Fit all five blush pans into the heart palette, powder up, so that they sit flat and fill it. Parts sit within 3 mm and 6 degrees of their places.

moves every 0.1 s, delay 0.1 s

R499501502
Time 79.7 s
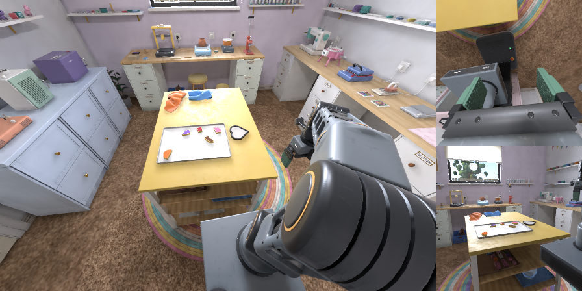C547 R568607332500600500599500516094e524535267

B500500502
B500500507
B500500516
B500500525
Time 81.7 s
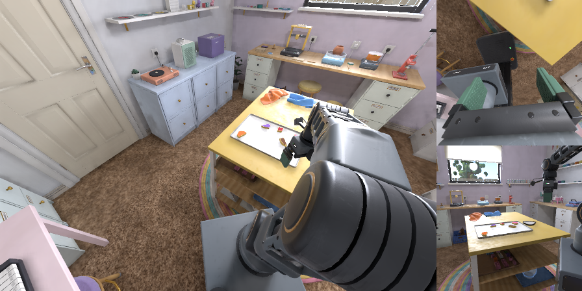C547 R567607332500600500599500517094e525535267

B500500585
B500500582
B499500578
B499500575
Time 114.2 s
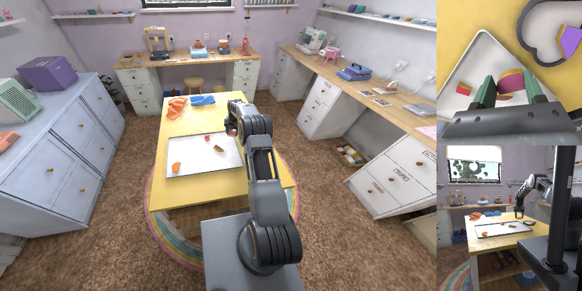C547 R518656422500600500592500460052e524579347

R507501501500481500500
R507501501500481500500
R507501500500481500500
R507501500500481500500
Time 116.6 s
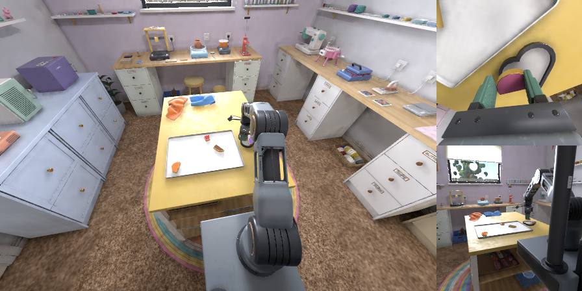C547 R536657415500600499527501596052e532572343

R505511501500488500500
R504512501500492500500
R502513502
R500512502
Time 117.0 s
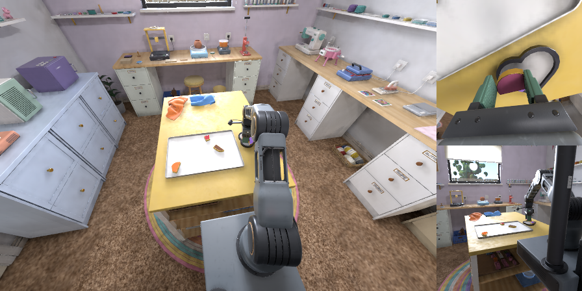C547 R538661415500600499511501599052e533573344

R499510502500500500500
R499508502
R499507502
R499506503
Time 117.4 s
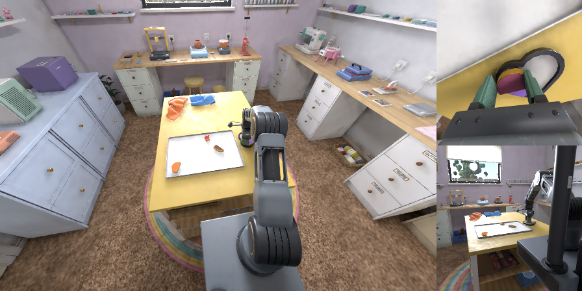C547 R538665415500600499511501599052e533575345

hold
R500503503
hold
hold
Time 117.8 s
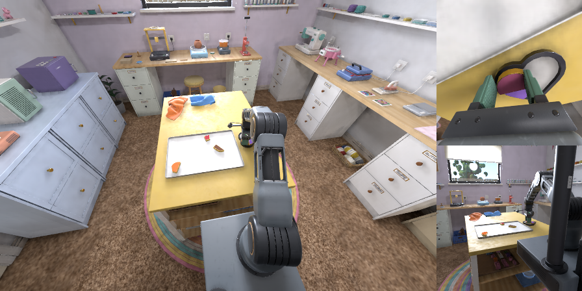C547 R538666415500600499511501599052e533576345

hold
R501502502
R502503502
R503503502
R503503502
hold
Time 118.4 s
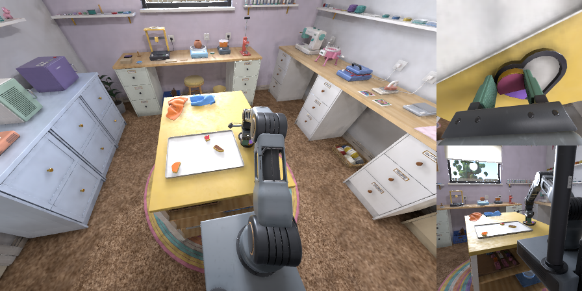C547 R538666415500600499511501599052e534576345

hold
hold
R500502503
R501502503
R501503503
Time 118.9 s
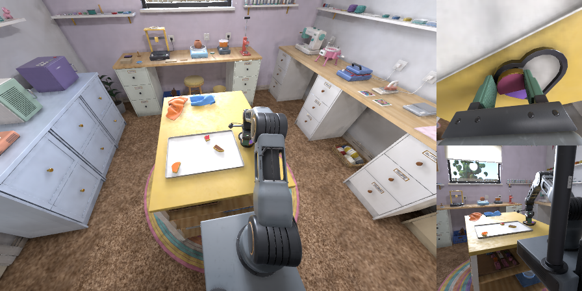C547 R539667415500600499511501599052e534576345

R501503503
hold
R500503503
hold
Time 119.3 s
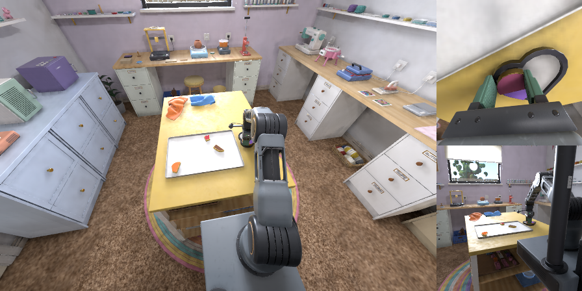C547 R539667415500600499511501599052e534577346

R500504502
hold
R500503502
hold
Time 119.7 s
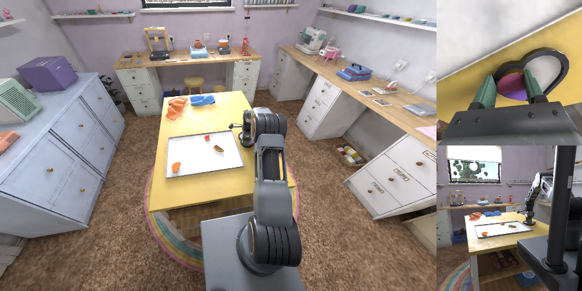C547 R539668415500600499511501599052e534577346

R500502502
R500502502
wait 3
R499502502
hold
R499503502
hold
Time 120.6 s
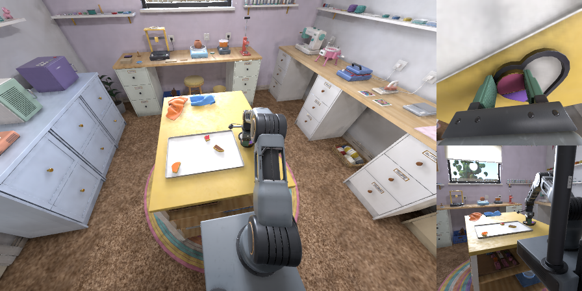C547 R539668415500600499511501599052e534577346

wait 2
R500501502
R500501501500500500515
R500501501500500500509
hold
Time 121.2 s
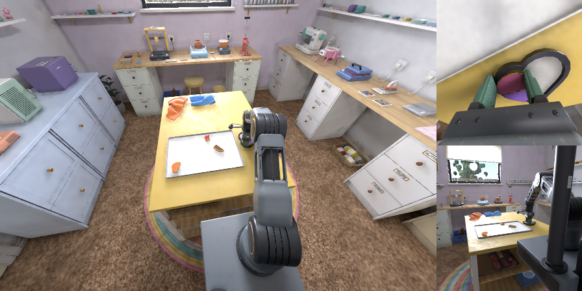C547 R539669415500600500511500599052e534577346

hold
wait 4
R500500503
R500498503
R499495503
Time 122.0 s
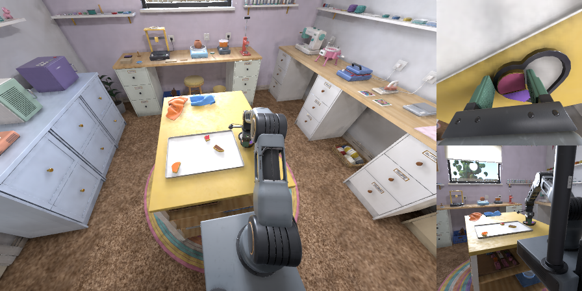C547 R539668415500600500511500599061e534577346

R499494502
R499493502
R498493502500499500500
R490491505500497500500
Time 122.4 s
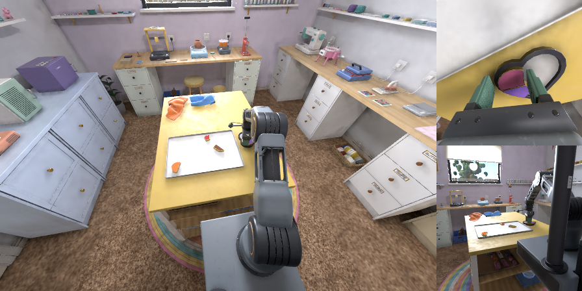C547 R539665415500600500511500599061e534575345

R479489508500494500500
R466492510499492500500
R457497509499489500496
R453499509500488500500
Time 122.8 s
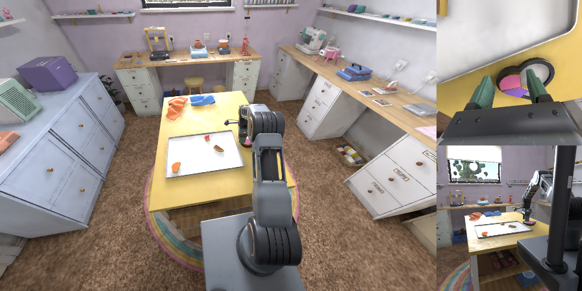C547 R530661417500600500503500600061e530575345

R452499509500488500500
R451500509500488501500
R449502511500488501497
R450503511500488500500
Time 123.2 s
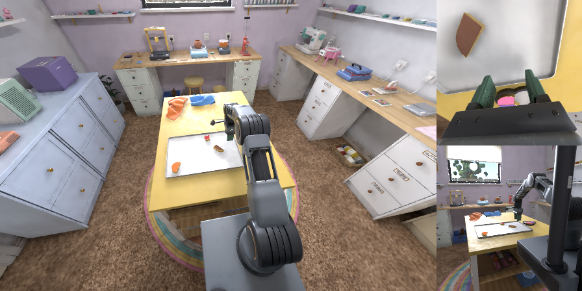C547 R510660419500600499486501599057e520579346

R451503512500488500500
R452506513500488500500
R452510515500489501500
R459513513500491501500
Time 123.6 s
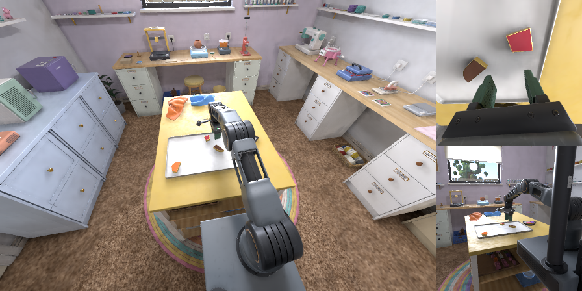C547 R490660423500600499469501595054e510589348

R469513509501493501500
R482512507501496500500
R491512507
R497512507
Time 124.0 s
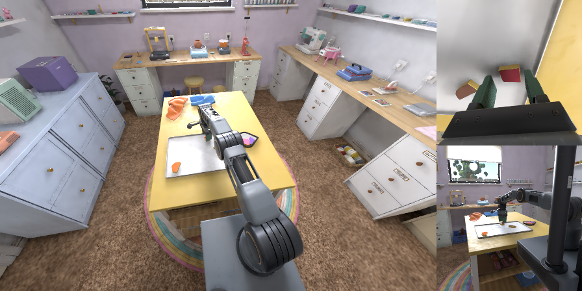C547 R477665425500600500459500591054e504602350

R498509507
R498508507
R498507507
R499506506
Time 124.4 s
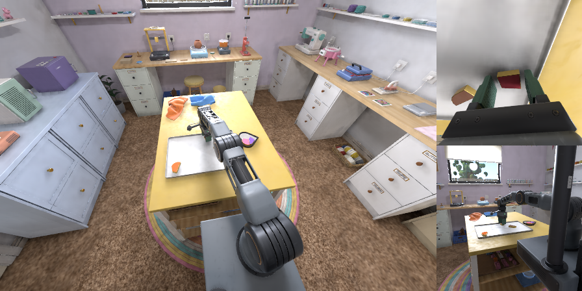C547 R477669425500600500459500591054e504605350

R499505505
hold
hold
hold
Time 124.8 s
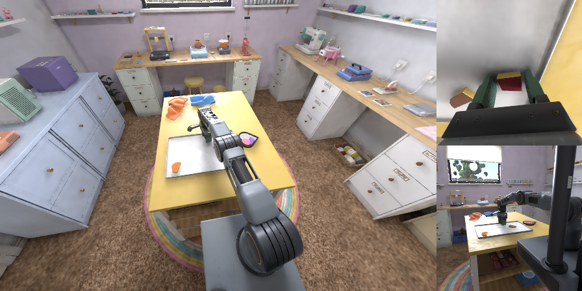C547 R477670425500600500459500591054e504605350

R496501507
R495500507500500500496
hold
hold
R498502507500500500496
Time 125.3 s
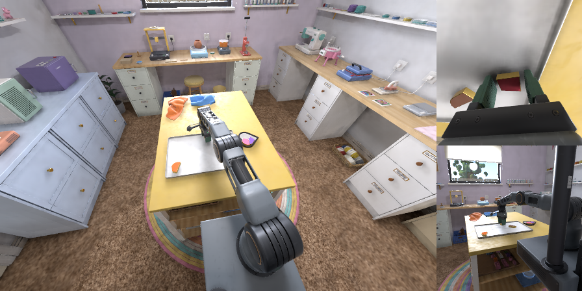C547 R476669425500600500459500591050e504606350

hold
R498502506500500500496
hold
R498502506499500500496
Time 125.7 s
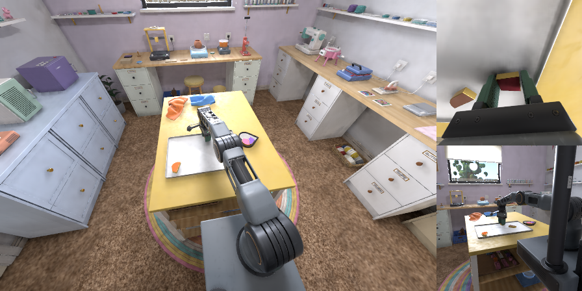C547 R476670425500600501459499591042e504605350

hold
R498502507500500500496
hold
R498502506500500500496
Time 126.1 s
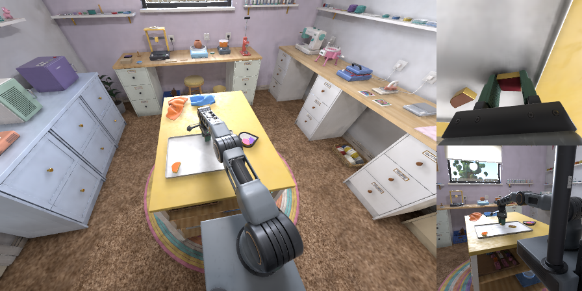C547 R476669425500600500459500591039e504606350

hold
hold
hold
R497500507
R497498507
